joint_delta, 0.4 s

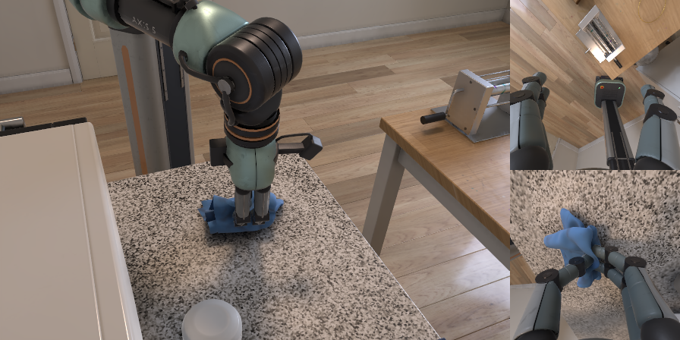R joints 5 45 72 52 -89 43, 397 -519 48, -9 14 -99, 55 -82 -17, 0, tips 0 -10 144, 12 3 145, -12 2 145. L joints 57 0 58 0 -115 90, 657 236 291, 0 0 -100, 0 -100 0, 126, tips 0 75 145, 12 -74 147, -12 -74 147. Torso joints 920. Camera 580 -924 474, -31 72 -63, 91 41 2

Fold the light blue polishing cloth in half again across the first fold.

R635455285438505374500t500524486i500481489m500481489
